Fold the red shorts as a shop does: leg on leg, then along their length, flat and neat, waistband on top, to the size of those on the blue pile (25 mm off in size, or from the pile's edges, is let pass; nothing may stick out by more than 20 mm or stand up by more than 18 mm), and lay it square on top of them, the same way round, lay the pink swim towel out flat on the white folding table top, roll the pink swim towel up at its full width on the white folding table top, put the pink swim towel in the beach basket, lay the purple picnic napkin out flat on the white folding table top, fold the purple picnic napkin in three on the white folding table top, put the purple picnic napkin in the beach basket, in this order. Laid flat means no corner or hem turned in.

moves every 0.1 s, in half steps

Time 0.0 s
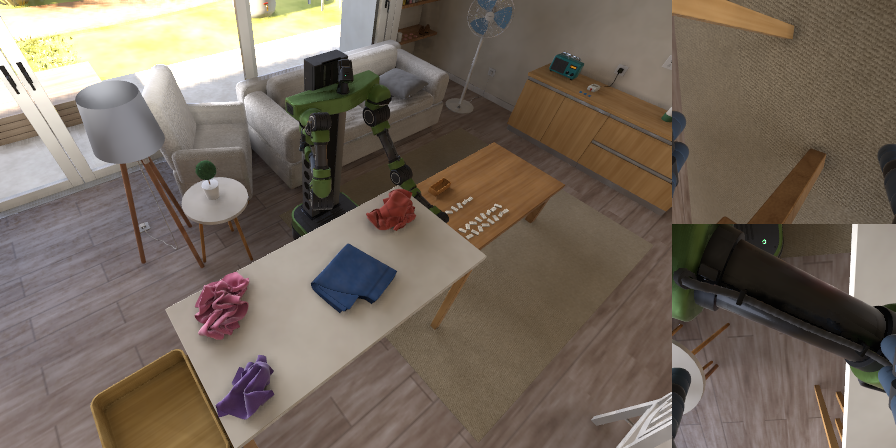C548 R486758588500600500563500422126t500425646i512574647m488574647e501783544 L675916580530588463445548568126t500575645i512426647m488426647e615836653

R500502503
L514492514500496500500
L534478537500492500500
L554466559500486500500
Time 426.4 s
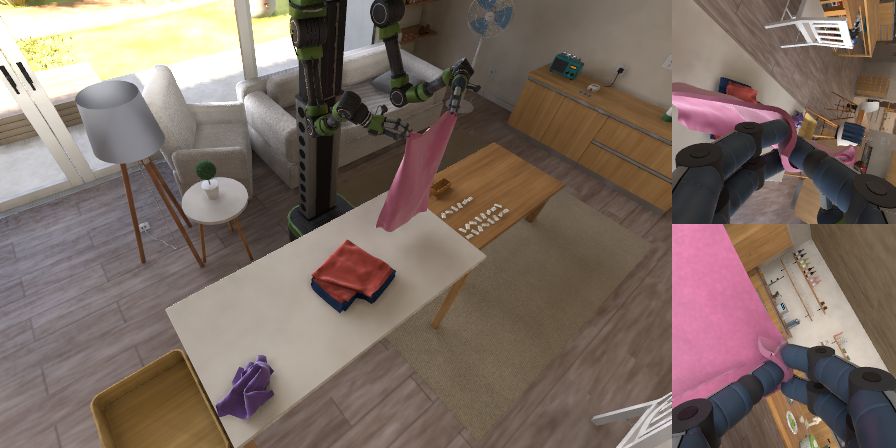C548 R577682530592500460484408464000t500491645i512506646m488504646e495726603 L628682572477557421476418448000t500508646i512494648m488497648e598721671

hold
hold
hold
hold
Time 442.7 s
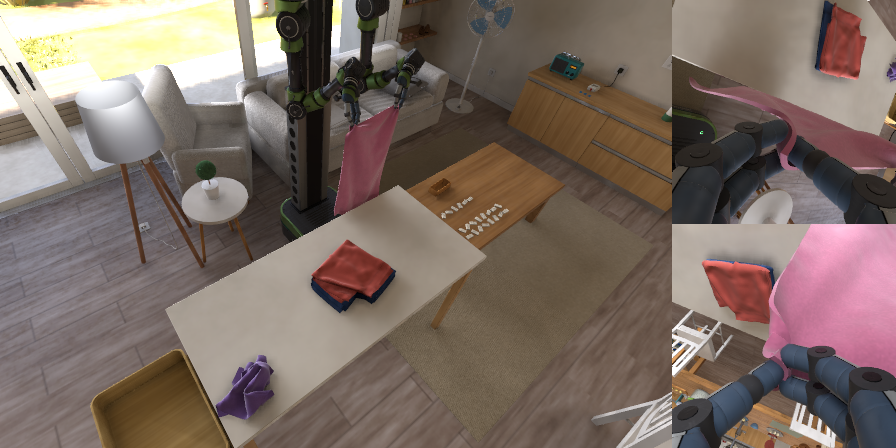C548 R533713591519583447554536576000t500491645i512506646m488503645e468731650 L585714632480582447455444430000t500508646i512494648m488497648e552731719

R503566498512498486500 L503566498505492493500
R502562496511498489500 L502564499505494493500
R502548499508498491500 L503550500
L501532502502498496500
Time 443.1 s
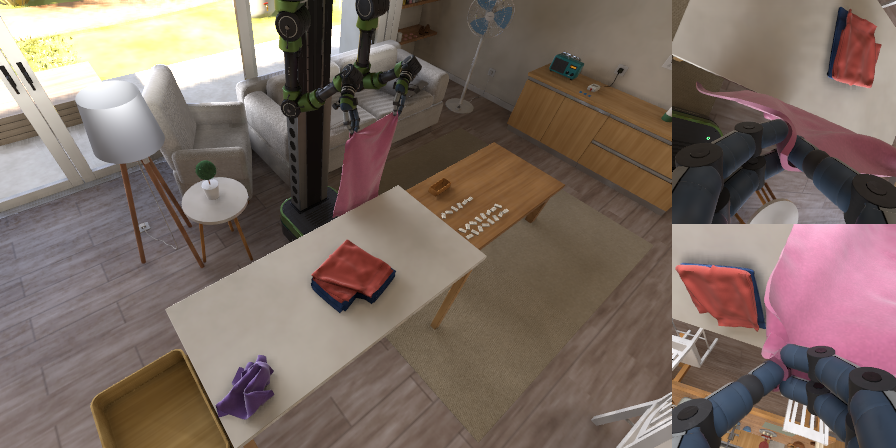C548 R533722590525585453555528579000t500491645i512506646m488503645e462731651 L585722632484584449455448427000t500508646i512494648m488497648e548731723

hold
hold
hold
hold
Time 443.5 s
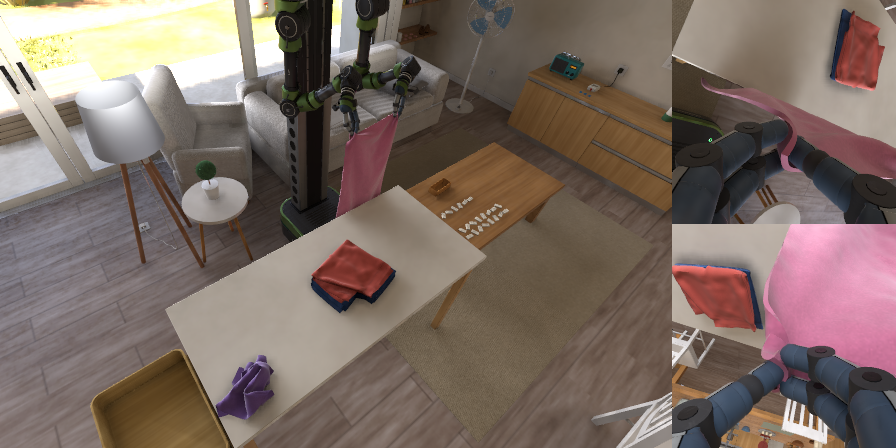C548 R533723590526585453555526579000t500491645i512506646m488503645e461731652 L585723632485585449455448427000t500508646i512494648m488497648e547731724

hold
R501512502 L500512503
R500516500 L501516502
R500520500 L501520502
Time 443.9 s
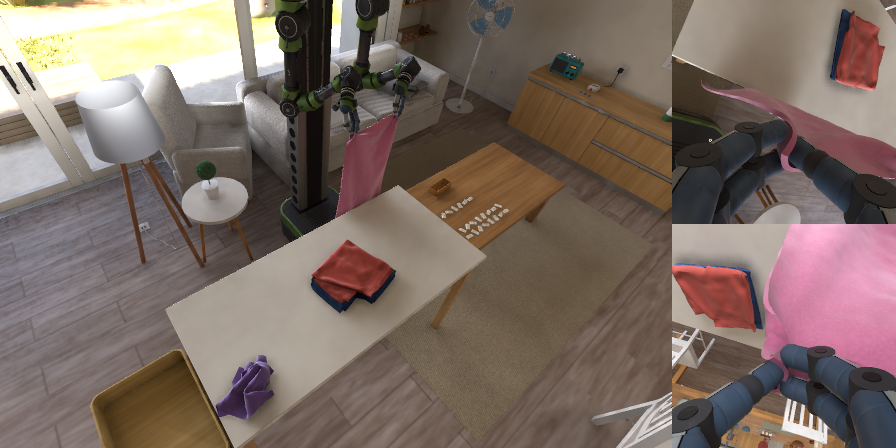C548 R533723590526585453555526579000t500491645i512506646m488503645e461731652 L585723632485585449455448427000t500508646i512494648m488497648e547730724

hold
hold
hold
hold
